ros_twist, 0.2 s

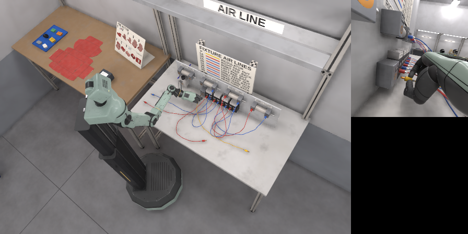R 566 428 47, 63 10 -77, 64 -63 44, 0, tips 22 41 128, 24 67 131, 8 54 76, -13 52 67. Base. Camera 609 -826 1925, -12 50 -86, 99 -2 -15

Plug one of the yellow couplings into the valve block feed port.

twist: {linear: {x: 0.014, y: 0.016, z: -0.003}, angular: {x: 0.00, y: 0.00, z: 0.00}}
gripper: {position: 0.000}
thumb: {thumb_x: 0.004, thumb_y: -0.009, thumb_z: 0.009}
index: {index_x: 0.000, index_y: 0.005, index_z: 0.005}
middle: {middle_x: 0.000, middle_y: 0.000, middle_z: 0.000}
ring: {ring_x: 0.000, ring_y: 0.000, ring_z: 0.000}
cmd_vel: {linear: {x: 0.000, y: 0.000}, angular: {z: 0.00}}
